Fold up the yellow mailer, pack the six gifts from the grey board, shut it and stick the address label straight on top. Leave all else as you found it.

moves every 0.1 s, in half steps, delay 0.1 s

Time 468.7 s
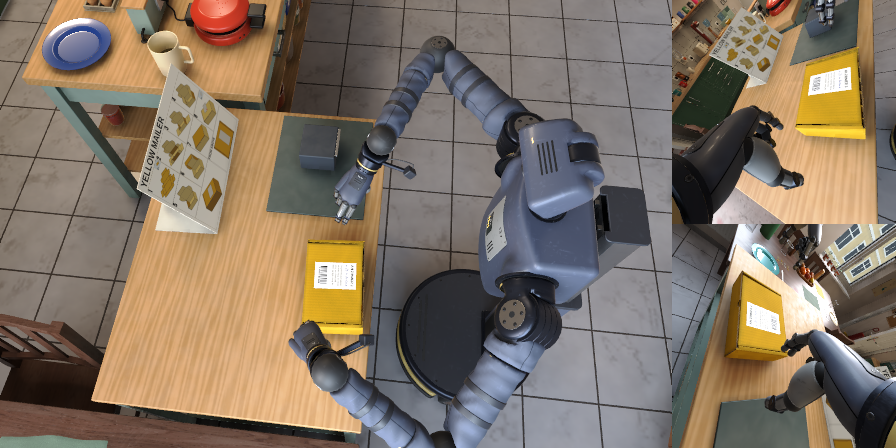C565 R504817414487599505441497419078t515501624i524593625m506593625r490541566l479539560e567769500 L486814312501600501558500418055t515501625i515406625m506456574r490460566l479461559e557800252

R465480566491532484500i500501500m500501500 L521488439498480502500
R467484562491528486500 L509494470
R472486551493524488500 L502498492
R483492529496514492500
R494498508
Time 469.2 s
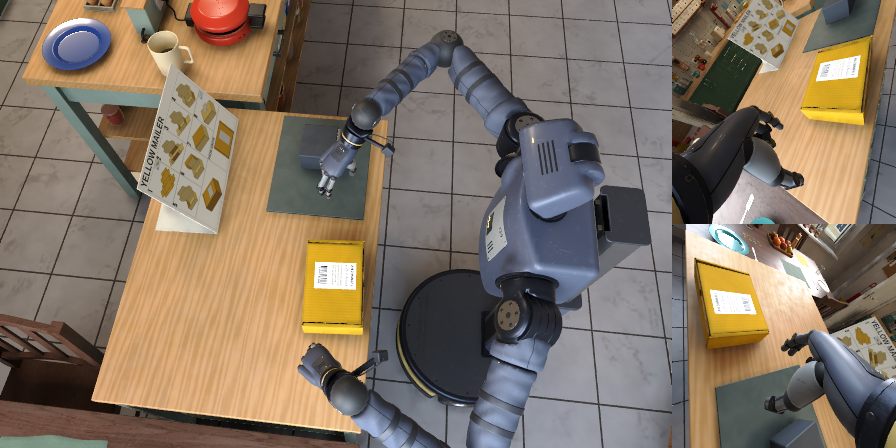C565 R498813428499600500424499435080t515500624i524594625m506594625r490541566l479539560e571768502 L489812304500600501565500424055t515501625i515406625m506456574r490460566l479461559e564796246

hold
hold
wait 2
R502500500
R504500500
hold
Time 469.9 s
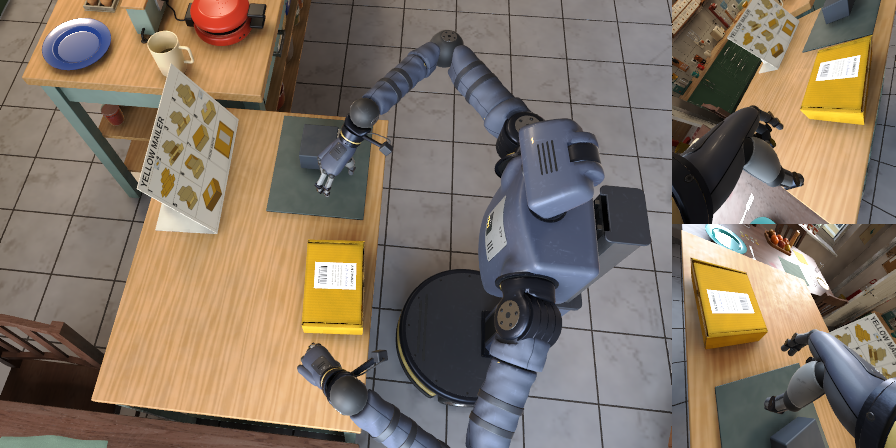C565 R498813428500600500424500435080t515500624i524594625m506594625r490541566l479539560e571768502 L489812304501600500565500424055t515501625i515406625m506456574r490460566l479461559e564796246

hold
L500500500
hold
hold
hold
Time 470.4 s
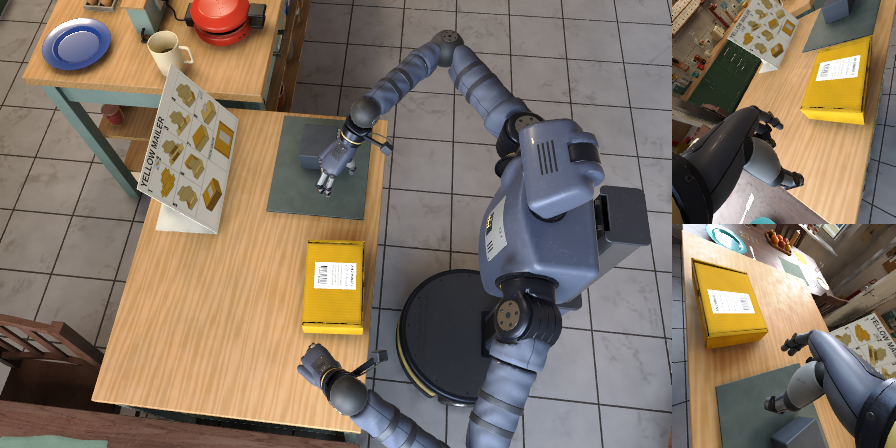C565 R498813428500600500424500435080t515500624i524594625m506594625r490541566l479539560e571768502 L489812304500600500565500424055t515501625i515406625m506456574r490460566l479461559e564796246

hold
hold
hold
hold
hold
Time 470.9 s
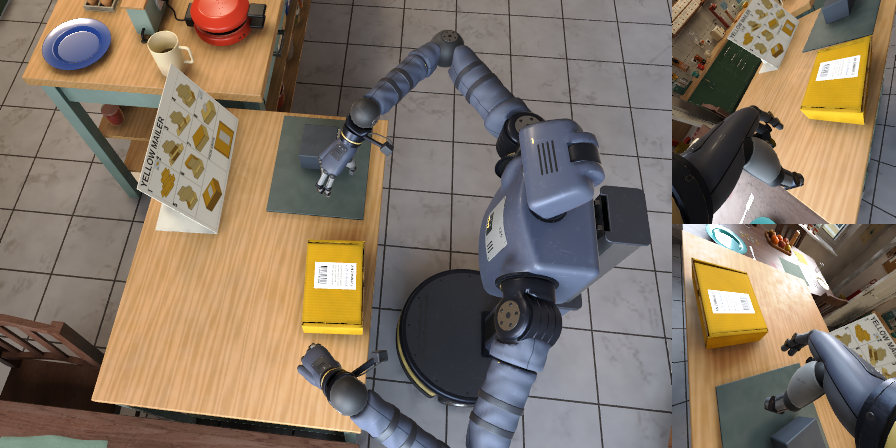C565 R498813428500600500424500435080t515500624i524594625m506594625r490541566l479539560e571768502 L489812304500600500565500424055t515501625i515406625m506456574r490460566l479461559e564796246

done
